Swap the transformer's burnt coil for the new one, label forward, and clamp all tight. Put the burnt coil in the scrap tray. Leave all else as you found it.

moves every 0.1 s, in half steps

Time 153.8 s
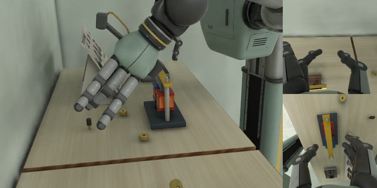C520 R512574533496600501401496491079t500452649i523558649m500548650r477559649e508483607 L477561397429571498498500600041t500530644i523399630m500471646r477398630e581521453

Rt500472496i500537486m500526497r500537485
Ri500518489m500513497r500517490
Ri500510492r500511492
hold
Ri500506495 L503498506
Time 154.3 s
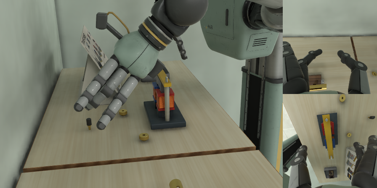C520 R512574533496600501401496491126t500425645i523600631m500574647r477600631e508483607 L477561397429571498498500600041t500530644i523399630m500471646r477398630e581521453

R496498504 L505498517496504498500
R488498508499502501500t500502500m500499500 L508496533493508495500
R475498511499504501500t500506500m500495500 L514494560488516489500
R465500515499506499500t500509500m500492500 L518494580481522485500
R457498517499508499500t500510500m500490500 L520496600477526483500
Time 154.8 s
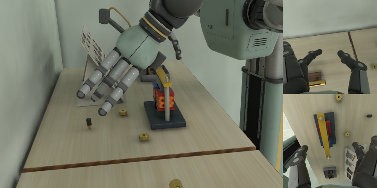C520 R507574535496600501400496494121t500430645i523602629m500569647r477602630e506484609 L480560408434575499509509599041t500530644i523399630m500471646r477398630e588520451

R451498520500508500500t500510499m500490499 L522498612474530480500
R448500520500510500500t500508499m500489499 L526498616476534479500e514478504
R452502519499510499500t500507500m500489500 L525498615479536479500
R457510517499508499500t500506500m500489500 L524502610479536479500
R461520513500508500500t500506500m500489500 L521510610480538478500e486464515
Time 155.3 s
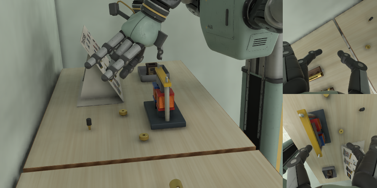C520 R495574539497600500400497501096t500440645i523602629m500554647r477602629e502485614 L485561435447585499538525589041t500530644i523399630m500471646r477398630e593516451

R470532511500510500500t500507500m500489500 L518528602482538476500e485456519
R477542510500510500500t500508500m500489500 L519548593483538478500e476468516
R480548510499508499500t500509500m500488500 L517570582486538478500e471490510
R481550509499508499500t500509500m500488500 L514582573487540479500
R481550509500510500500t500509500m500490500 L513590572488542478500
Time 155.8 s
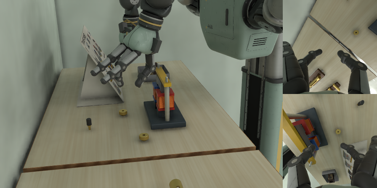C520 R487585541498600501400498509069t500450645i523602629m500537647r477602629e496492614 L490573459465594500571526565041t500530644i523399630m500471646r477398630e587510455

R481550509500510500500t500509500m500495500 L514590573488542478500
R480552510497510500500t500509500m500497500 L514588573490540480500
R480552510497510500500t500509500 L513588572491540481500e441510518
R481552509500508500500t500510500 L513590572493542480500e435508523
R481550509500508500500t500502499m500495499 L514588570495542480500
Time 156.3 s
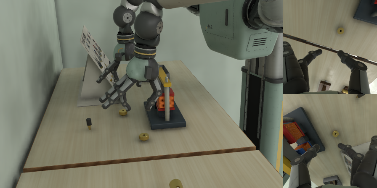C520 R481601543499600501402499519049t500463645i523602629m500530647r477602629e491501613 L494601480487599500596513526041t500530644i523399630m500471646r477398630e573513459

R481550509499510499500t500508498i500496503m500486496r500497502 L513580563498536483500
R481550509499510499500t500503499i500501500m500500501r500500499 L512570556498532483500
R483546508500508500500t500504500i500501500m500498500r500501500 L506546540498522489500
R485538508500506500500m500507502 L504526526499514493500
R490528507499506501500 L504512513
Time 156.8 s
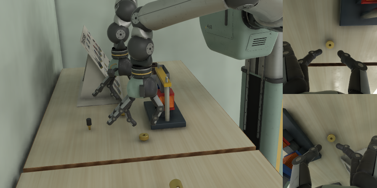C520 R475614545500600501404500527038t500469645i523603629m500525646r477602629e487509612 L496617492500600500600500501041t500530644i523399630m500471646r477398630e559517464

R496516504 L504502504500502500500
R500506503i500502498
Ri500502498 L501496501
hold
hold
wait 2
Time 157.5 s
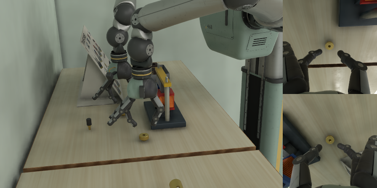C520 R475616545500600500404500528041t500469645i523601631m500528647r477602629e486511612 L497617493500600500600500500041t500530644i523399630m500471646r477398630e559518464

L501498501
hold
hold
L501498501
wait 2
R500508503 L500508503
R500518503 L501518504
R500532503 L501532504
R500538500 L500540503e487518504
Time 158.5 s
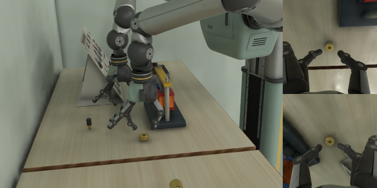C520 R474620545500600500404500528041t500469645i523601631m500528647r477602629e486513611 L496621493500600500600500500041t500530644i523399630m500471646r477398630e558520464

R501538501 L500538503e487516504
R501528501 L500528503
R503516503 L501516504
R503508503 L503508503
hold
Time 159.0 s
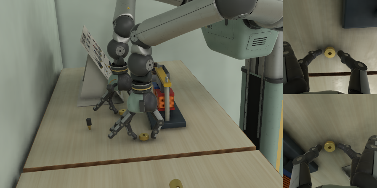C520 R474627545500600500404500528041t500469645i523601631m500528647r477602629e485518610 L496629493500600500600500500041t500530644i523399630m500471646r477398630e556523464

R500500503
Rt500501500i500502498m500498500 Lt500499500m500501500
Rt500505500m500495500 Lt500496500m500505500
Rt500508500m500491500 Lt500492500m500508500
Rt500511500m500495500 Lt500490500m500511500
Rt500505500m500495500 Lt500497500i500499499m500506499
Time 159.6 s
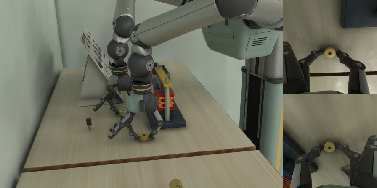C520 R474627545500600500404500528029t500476645i523600632m500522647r477602629e485518610 L496629493500600500600500500029t500524644i523399630m500478647r477398630e556523464

Rt500505500m500495500 Lt500488496i500501501m500520493r500502502
Rt500509497i500501499m500482494r500498502 Lt500478490i500504503m500534482r500505504
Rt500521491i500498501m500467483r500495504 Lt500471486i500507505m500541475r500508506
Rt500529485i500495504m500456472r500494505 Li500507505m500540476r500507505
R503498503499502499500i500494505m500458474r500494505 Lt500471486i500506505m500541476r500506505
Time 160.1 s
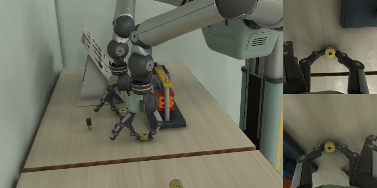C520 R474627545500600500404499528023t500479645i523597634m500519646r477599632e485518610 L496629493500600500600500500023t500522644i523404635m500481645r477404635e556523464

Rt500530485i500495503m500457474r500494505 L501498501500502500500i500507504r500507504
Ri500497502r500493505 Li500507504r500507504
R501496501i500498502r500493505 L501498504500498500500i500506504r500506504
R501492501500498500500i500494503m500457473r500493504 L501492504i500507504r500507504
R501482501t500529486i500496502r500493504 L503482503
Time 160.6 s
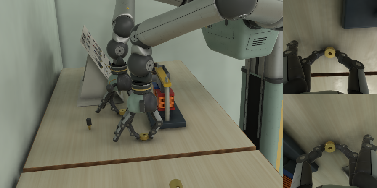C520 R474627545500600500404500529022t500480644i523590640m500519646r477589640e485517610 L496629493500600500600500500023t500521643i523414641m500481645r477414641e556523464

R503464503i500499500r500493504 L501462501
R503448503r500493504 L503446503t500472487i500504502r500504502
R501446504 L503446503
R500454503 L503456503i500503501r500504501
R500476503 L501474501
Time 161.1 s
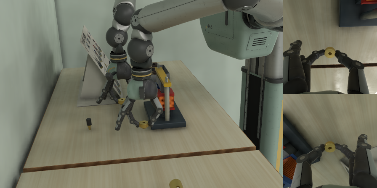C520 R474616545500600500404500528022t500480644i523583643m500519646r477580644e486511612 L496617493500600500600500500022t500521643i523421645m500481646r477421645e559518464

Le497490505
hold
R503498503
R503496503 L501496504
R505484503 L505486506499502501500
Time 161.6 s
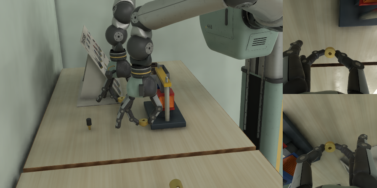C520 R474615545500600500404500528022t500480644i523583643m500519646r477580645e486510612 L496616493500600500600500500022t500521643i523422645m500481646r477423645e559516464

R508470506500498500500 L508472509
R515446508500494500500 L512450513500504500500
R521424511500492500500 L516430521500508500500e512464508
R525404513500492500500 L520412525500510500500e519436518
R529390517500490500500 L524398530500510500500e523426525
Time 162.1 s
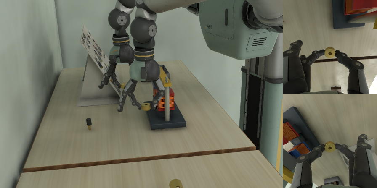C520 R478599546500600500403500523022t500480644i523583643m500519646r477580645e490500617 L499602496500600500600500495022t500521643i523422645m500481646r477423645e564507466

R532390517500490500500 L525394531499510499500e527422530
R534398518500490500500 L525398531500512497500e527430530
R546416521500490500500 L530412537501512499500e528436531
R559440527501488499500 L536432546500510500500e528446529
R573470534501490499500 L542460553499510499500e520464520
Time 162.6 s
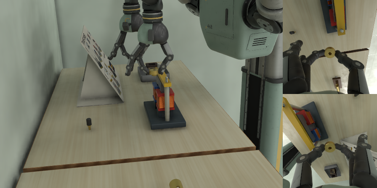C520 R488576551500600499401500515022t500480644i523583643m500519646r477580645e497486626 L505579504500600501599500486022t500521643i523422645m500481646r477423645e573489473

R581498537501490499500 L545486556500510497500e509486508
R577518536500492500500 L538510549501510499500
R568528531500492500500 L529524536500508500500
R550526523e494504505 L517528519
R532518515501496499500 L508522509501502499500
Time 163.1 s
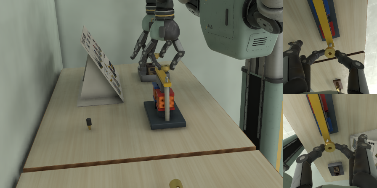C520 R508579559500600500400500506022t500480644i523583643m500519646r477580645e496485631 L515580516500600500597500478022t500521643i523422645m500481646r477423645e574488473

R515508508 L503512506
L503502503
R503498503499500499500
hold
hold
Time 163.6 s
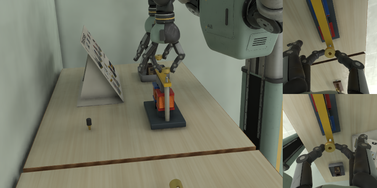C520 R510580560500600500400500505022t500480644i523583643m500519646r477580645e496486632 L515581517501600501597500477022t500521643i523422645m500481646r477423645e573489472

hold
R500502500 L501504501
R501506499 L501508501
R501510499 L501510501
R501510501 L501508501
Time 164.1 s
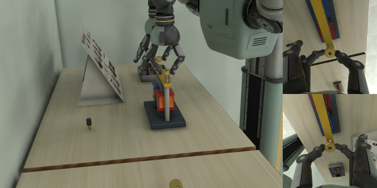C520 R510581560501600500400501505022t500480644i523583643m500519646r477580645e495486631 L515583517501600501597499477022t500521643i523422645m500481646r477423645e572490472

R501508501 L503510500
R501508501 L503510503
R501510501 L503510503
R503510503 L501510501
R504510502 L501510501
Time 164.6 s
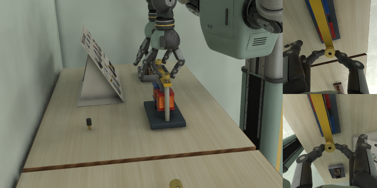C520 R510585560500600500400500505022t500480644i523583643m500519646r477580645e494488630 L515587517501600501597499477022t500521643i523422645m500481646r477423645e571491471

R503508500 L501508501
L503504500
R504500502 L503500500499500501500
hold
hold
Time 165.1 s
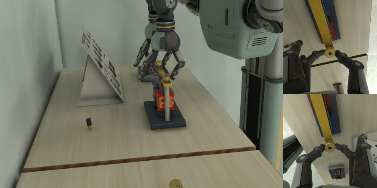C520 R510586560500600500400500505022t500480644i523583643m500519646r477580645e494488629 L515588517500600500597500477022t500521643i523422645m500481645r477423645e571492471

Rt500526487i500505497m500459476r500499500 Lt500474488i500501500m500539478r500500501
Rt500523490m500463480 Lt500477490m500534482
R503500500t500521491m500466483r500499500 Lt500480492m500531485
Rt500519492m500469485r500499500 Lt500481493m500529487
Rt500518493m500470486 L501502501t500483494m500527488
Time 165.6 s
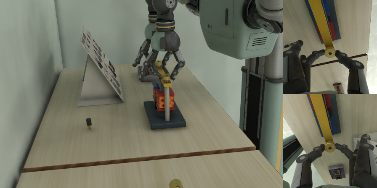C520 R510586560500600500400500505022t500480644i523587641m500520646r477578645e494489629 L515588517500600500597500477023t500522644i523423645m500481646r477422645e571492471

R504500502t500517494m500471487 Lm500526489
Rt500516494m500472488 L503500500t500484494m500524490
R503500500m500473488
R503500500t500515494 Lt500484495m500523491
R504500502m500474489 Lt500485495
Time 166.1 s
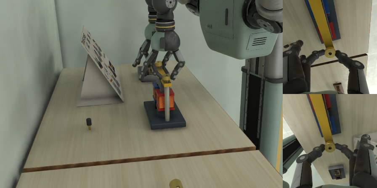C520 R510586560500600500400500505023t500479644i523587641m500520647r477578645e494489629 L515587517500600500597500477023t500522644i523423645m500481646r477422646e571492471

R504502502t500515495
Lm500522491
R504502499
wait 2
R503500500 L501502499
R503500500500506500500 L503502500500508500500
R504500499500538500500 L503502500500538500500
R504502499500572500500 L503502500500572500500
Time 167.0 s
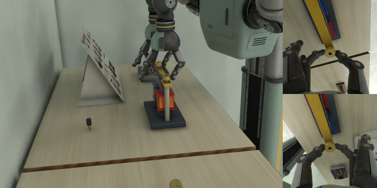C520 R510586560500600500401500517023t500479644i523587641m500520647r477578645e493489629 L515588517500600500594500465023t500522644i523423645m500481646r477422646e571492471

R503500500500586500500 L503500500500588500500
R503500500501590499500 L503500500500590500500
R504502499501594499500 L503502500500592500500
R504500499501594501500 L501502499500592500500
R504500499501590501500 L501500499501592501500
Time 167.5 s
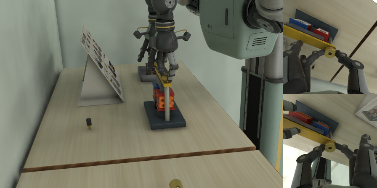C520 R509586560500600500439500579023t500479645i523587641m500520647r477578645e490494629 L515588517501600500546500411023t500522644i523423645m500481646r477422646e571491472

R504502499500592500500 L503500500501592501500
R504500499500592500500 L501502499499592501500
R504500499500590500500 L501502499499590501500
R504500499500592500500 L503500500501590501500
R504500499501592499500 L501500499501592501500
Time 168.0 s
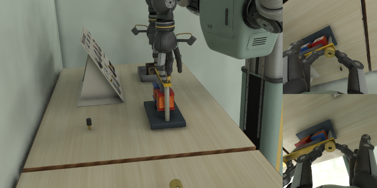C520 R509586560500600499527501596023t500479645i523587641m500520647r477578645e487499628 L515588517501600501456501410023t500521644i523423645m500480646r477422646e571490472

R504502499501592499500 L501500499499592501500
R504500499501592501500 L501500499499590501500
R504500499501592501500 L501500499499592501500
R504500499500592500500 L501500499501590501500
R504500499500592500500 L501502499501592501500
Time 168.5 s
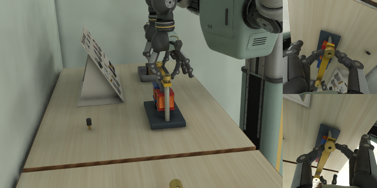C520 R509586560500600500590500543023t500479645i523587641m500520647r477578645e485503628 L515588517501600501403501474023t500521644i523423645m500480646r477422646e571489473

R504500499501592499500 L501500499500592503500
R504500499501592499500 L501500499500590503500
R504500499501592501500 L501502499499592501500
R504500499501592501500 L501500499499592501500
R504500499500592500500 L501500499501590501500
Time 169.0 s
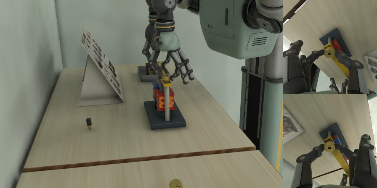C520 R510587560500600500592500461023t500478645i523587641m500519646r477578645e483507627 L515588517501600500417501556023t500521644i523423645m500480646r477422646e572487475

R503500497500592500500 L501500499501590501500
R504500499500592500500 L501500499501592501500
R503500500501592499500m500477490 L501500499500592503500
R503500500501592499500 L501500499500592503500
R503498500501592501500 L500502500500590500500
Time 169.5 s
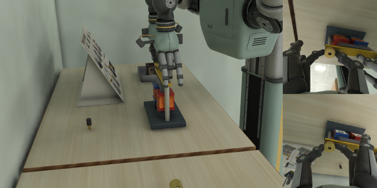C520 R510587560501600500531500405023t500478645i523587641m500519646r477578645e483508627 L516588517500600500487500599023t500521644i523423645m500480646r477422646e573486475

R504500499501592501500 L500500500500590500500
R503500500500580500500 L500500500501578501500
R503498500500546500500 L500500500501546501500
hold
hold
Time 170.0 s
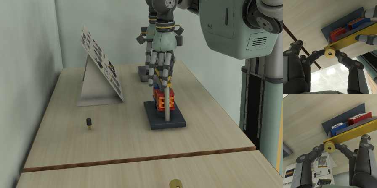C520 R510587560500600500478500403023t500478645i523587641m500519646r477578645e483507627 L516588517501600501540499592023t500522644i523423645m500481646r477422646e573485476

Re501494501 L501498501500500500500
hold
hold
hold
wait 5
R503500500t500510497m500486495e503494500 L501500501t500491497m500513496
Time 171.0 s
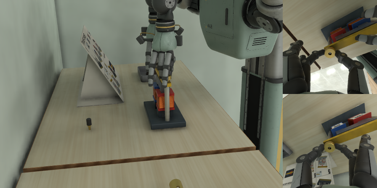C520 R510587560500600500478500403023t500478645i523587641m500519646r477578645e483507627 L516588517501600500540499592023t500522644i523423645m500481646r477422646e573485476

R503500500500492500500t500502499i500501500m500497499e508482503 L500502500500490500500t500498500m500502500
R506500500499452499500t500499500m500501500e526446509 L500500500500452500500t500501500m500499500
R504500502499410499500e545416511 L500500500500412500500
R501498501499392501500t500499500e541432507 L501502501500390500500t500501500m500499500
R499498501497390500500i500499501m500501500 L503500500499388499500
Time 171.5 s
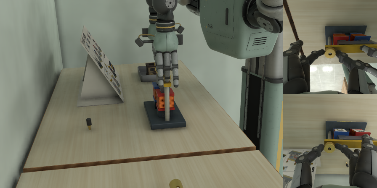C520 R510587560500600500532500405027t500475645i523588641m500520647r477578645e491493629 L516588517500600501486499599028t500524645i523423645m500479646r477422646e572487475

R500498503499390499500t500497500i500500501m500504500e513482502 L501500501499390499500t500502500i500497499m500497500r500497499
R500498503499388499500t500496500i500506496m500505500r500511494 L499498501499388499500
R501498501500388500500i500510492r500517491e514480498 L501498501499388499500t500502499m500498500e495510494
R503500503500390500500t500499500i500508494 L504498502500390500500t500501500i500490494m500499500r500490494
R503498503497388500500r500513491e514482501 L505498503500388500500t500501500i500486492m500499500r500488493
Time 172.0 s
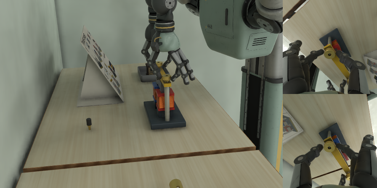C520 R510587560500600500598500479036t500471645i523593637m500525647r477593637e495488629 L515588517500600500408500538032t500526644i523419643m500476646r477418644e571491472

R501498504497390500500i500510492r500508493 L503498503499390499500i500486492r500487492
R500498503499392499500t500501500r500507494 L500498503499390499500i500489493r500488492e492510497
R500500503499388499500r500505496 L500500503500388500500i500491493m500499500r500492493
R501498501497390500500e517480498 L503500503500390500500i500492494r500494495e495510494
R503498503499390501500 L504498502500390497500
